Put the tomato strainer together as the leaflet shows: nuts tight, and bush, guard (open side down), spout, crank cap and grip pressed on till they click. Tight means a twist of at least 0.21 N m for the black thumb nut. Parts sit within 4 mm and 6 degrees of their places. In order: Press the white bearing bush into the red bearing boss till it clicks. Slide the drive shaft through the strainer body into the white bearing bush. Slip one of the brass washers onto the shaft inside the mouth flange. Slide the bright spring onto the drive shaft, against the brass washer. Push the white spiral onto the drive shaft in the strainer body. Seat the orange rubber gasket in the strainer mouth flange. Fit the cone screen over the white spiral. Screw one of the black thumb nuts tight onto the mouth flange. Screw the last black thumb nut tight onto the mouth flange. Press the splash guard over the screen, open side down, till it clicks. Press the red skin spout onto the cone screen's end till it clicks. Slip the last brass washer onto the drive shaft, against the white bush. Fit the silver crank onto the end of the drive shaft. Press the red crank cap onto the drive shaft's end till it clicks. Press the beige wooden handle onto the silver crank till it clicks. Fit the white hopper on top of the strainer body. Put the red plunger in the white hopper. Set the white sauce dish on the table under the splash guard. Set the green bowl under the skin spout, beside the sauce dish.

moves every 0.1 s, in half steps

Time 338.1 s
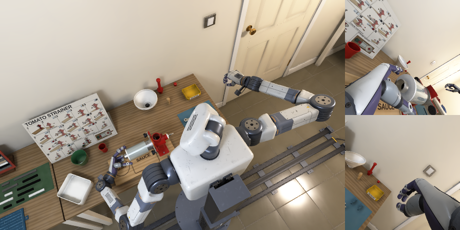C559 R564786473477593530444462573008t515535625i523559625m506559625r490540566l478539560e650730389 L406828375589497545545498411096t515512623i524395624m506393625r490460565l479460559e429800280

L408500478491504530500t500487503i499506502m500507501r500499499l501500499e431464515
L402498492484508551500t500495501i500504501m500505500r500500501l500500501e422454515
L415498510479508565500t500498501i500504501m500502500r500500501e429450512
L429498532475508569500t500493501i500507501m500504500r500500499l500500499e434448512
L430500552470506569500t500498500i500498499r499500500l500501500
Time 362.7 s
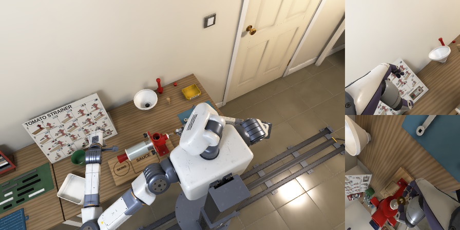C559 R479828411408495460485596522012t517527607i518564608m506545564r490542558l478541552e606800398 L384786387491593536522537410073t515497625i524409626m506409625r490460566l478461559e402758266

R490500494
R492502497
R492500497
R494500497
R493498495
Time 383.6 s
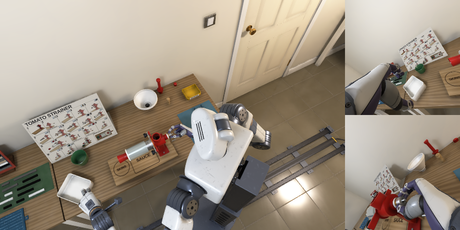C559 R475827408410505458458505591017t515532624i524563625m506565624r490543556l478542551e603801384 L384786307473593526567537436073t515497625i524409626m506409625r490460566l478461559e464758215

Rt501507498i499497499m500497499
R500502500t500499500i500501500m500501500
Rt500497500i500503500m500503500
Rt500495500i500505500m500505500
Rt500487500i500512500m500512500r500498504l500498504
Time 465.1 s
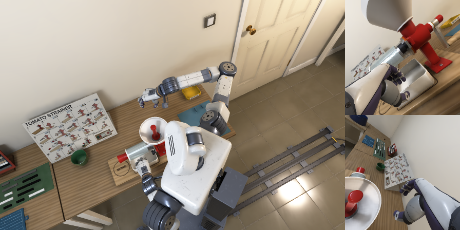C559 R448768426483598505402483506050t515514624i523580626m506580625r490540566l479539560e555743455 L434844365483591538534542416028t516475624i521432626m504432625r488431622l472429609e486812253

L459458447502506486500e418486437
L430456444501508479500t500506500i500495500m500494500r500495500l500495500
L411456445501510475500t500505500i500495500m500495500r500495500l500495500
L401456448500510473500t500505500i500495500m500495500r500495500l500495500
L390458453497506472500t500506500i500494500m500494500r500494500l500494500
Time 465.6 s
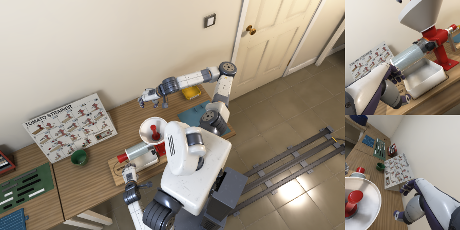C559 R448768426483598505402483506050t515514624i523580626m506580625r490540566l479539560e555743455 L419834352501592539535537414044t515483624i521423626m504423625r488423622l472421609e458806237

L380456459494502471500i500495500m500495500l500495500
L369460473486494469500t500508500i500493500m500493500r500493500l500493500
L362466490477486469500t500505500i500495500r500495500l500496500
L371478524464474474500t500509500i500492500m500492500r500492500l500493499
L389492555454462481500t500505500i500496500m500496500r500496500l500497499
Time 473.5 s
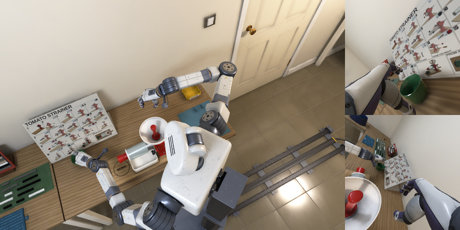C559 R448768426483598505402483506050t515514624i523580626m506580625r490540566l479539560e555743455 L332841379455586522578550462096t515511623i523395624m507394625r490460566l478461559e420799291

L496550497t500484501i500515501m500512500
L495564498t500485501i500514501m500512500e507498530
L491560500t500488500i500512500m500512500e505494536
L490546503t500487500i500511500m500512500e502492535
L495536503t500486500i500511500m500512500
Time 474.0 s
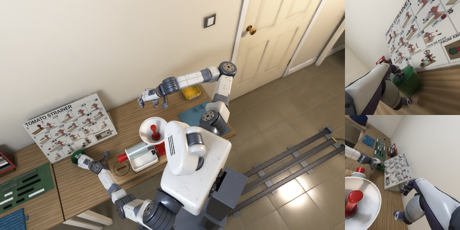C559 R448769426483598505402483506050t515514624i523580626m506580625r490540566l479539560e555742455 L331855379455586522578550462058t515488624i523417626m506414625r490460566l478461559e422799298

L496520502t500489500i500511500m500512500
L498510501t500497500i500505500m500511500
L500504500t500498500i500505500m500505500
Lt501500500i500502500m500501500
Lt501492499i500506499m500503499r500500498l501500499
Lt500498500i500502500m500502500r500500499l501500500
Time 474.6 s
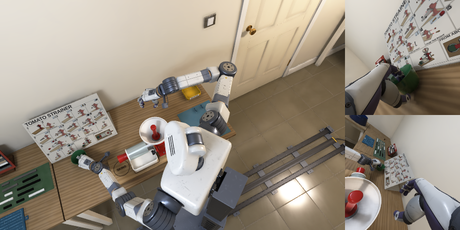C559 R448768426483598505402483506050t515514624i523580626m506580625r490540566l479539560e555743455 L330857379455586522578550462038t515480624i523427625m506425625r490460566l478461559e422798301

Lt500492499i500505499m500506499r500499499l500500499
Lt500497500i500504500m500504500r500500501l500500501
Lt500497500i500504500m500505500r500500501
Lt500498501i500503501m500504501
Lt500497500i500504500m500504500
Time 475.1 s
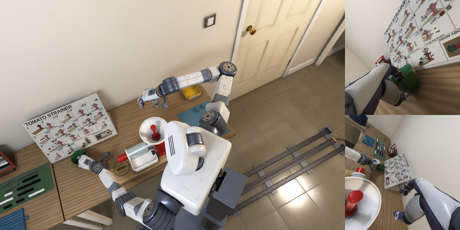C559 R448768426483598505402483506050t515514624i523580626m506580625r490540566l479539560e555743455 L331857379455586522578550462026t515474624i523433625m506432625r490460566l479461559e422798301

Lt500496500i500505500m500505500
Lt500495500i500506500m500505500
Lm500505500
Lt500496500i500505500m500505500
Lt499496500i500506500m500505500
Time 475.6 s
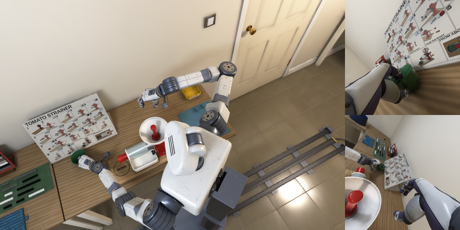C559 R448768426483598505402483506050t515514624i523580626m506580625r490540566l479539560e555742455 L331857379455586522578550462012t516468624i523441626m506440625r490460566l479461559e422798301

Lt499496500i500506500m500505500
Lt500496500i500506500m500505500
Lt500495500i500505500m500505500
Lt500495500i500501499m500505500
L500502500497500499500t501493497i499506497m500503498r500500499l500500499
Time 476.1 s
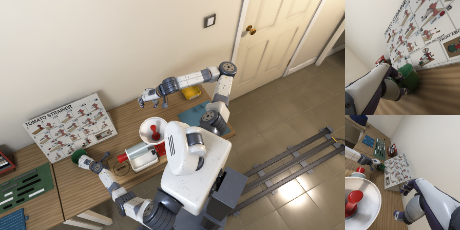C559 R448768426483598505402483506050t515514624i523580626m506580625r490540566l479539560e555742455 L330856379455586522578550462002t514464625i524447626m506447626r490460566l479461559e422798301

Lt502484494i498509496m499506496r500500497l501500498
Lt503479491i497511496m499509494l501500497
Lr500500497
Li497510496m499510495r500500497l501499497
L499486498r500500497
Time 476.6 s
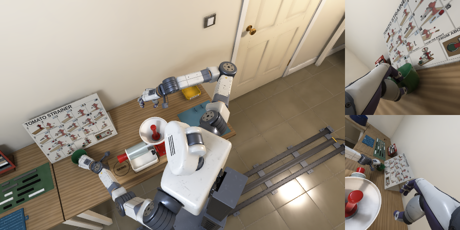C559 R448768426483598505402483506050t515514624i523580626m506580625r490540566l479539560e555743455 L331857379455587521578549461000t515461624i523448625m507447625r490460562l479461556e422798301

L502464495r500500497l500500498
L512446480503506501500m499509495r500500497l500500498
L533442458504514498500
L556448435505520497500e494510357
L579454421504524495500r500499498l500499498e498498339
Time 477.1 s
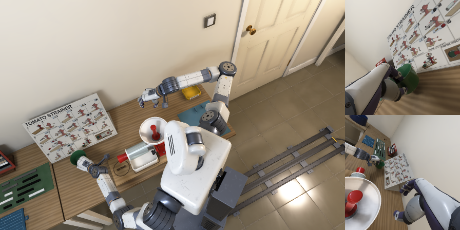C559 R448768426483598505402483506050t515514624i523580626m506580625r490540566l479539560e555742455 L336846372458587526575549457000t514461624i522448625m506448625r490460559l479460553e421801282

L603466424503524496500e511494348
L619474443501520497500e530498374
L633488461499516498500t503480492r500499499l500499499e546506402
L637502472500514500500e557512423
L637514477501516502500
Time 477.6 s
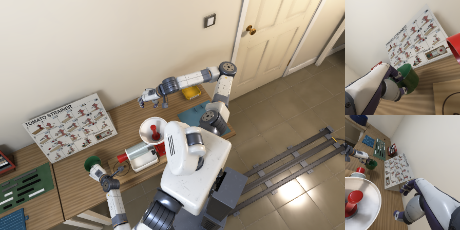C559 R448769426483598505402483506050t515514624i523580626m506580625r490540566l479539560e555742455 L365841359464588532569548445000t514461624i522448625m506448625r490459557l478459551e429801253

L637520479501518502500r499498499
L628522481501518502500
L618522484501518502500
L590520496501514502500
L557520514501510502500
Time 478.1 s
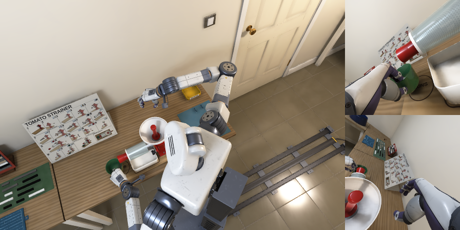C559 R448768426483598505402483506050t515514624i523580626m506580625r490540566l479539560e555742455 L395846355468587537560549437000t514461624i522448625m506448625r490457556l478458551e445804242

L526516520503506501500e511510512
L509510513
hold
L500498500
hold
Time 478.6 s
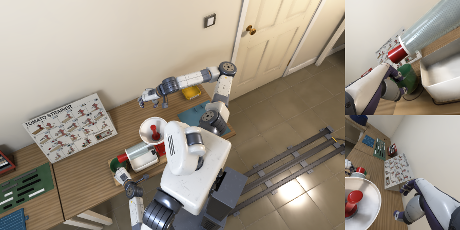C559 R448768426483598505402483506050t515514624i523580626m506580625r490540566l479539560e555743455 L398849357469587539558550435000t514461624i522448625m506448625r490457556l478458551e447806243

hold
hold
L499500503498500501500
L498504505496500497500
L497506508494500497500
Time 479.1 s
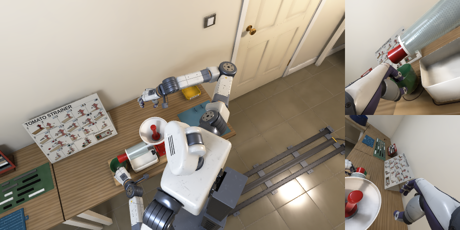C559 R448768426483598505402483506050t515514624i523580626m506580625r490540566l479539560e555743455 L398849358469587538558549435000t514461624i522448625m506448625r490457556l478458551e446805244

L497508506494500497500
L497510504
L500512500
L503512501
L504510500
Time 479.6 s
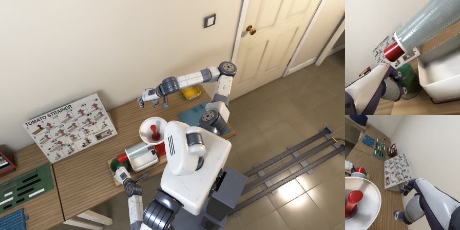C559 R448768426483598505402483506050t515514624i523580626m506580625r490540566l479539560e555743455 L398852359470589535559546433000t514461624i522448625m506448625r490457556l478458551e444806245

L503506501
L500506500
L498504501
L500506500t502480492i499510496
L499508498
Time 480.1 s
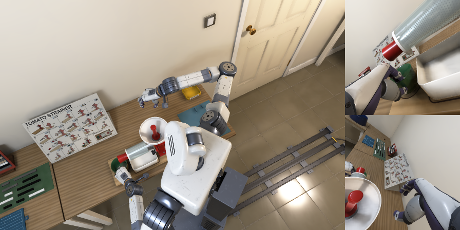C559 R448768426483598505402483506050t515514624i523580626m506580625r490540566l479539560e555742455 L398853359470589536559546434000t514461624i523448625m506448625r490457556l478458551e445806246

L500500500
hold
hold
hold
hold
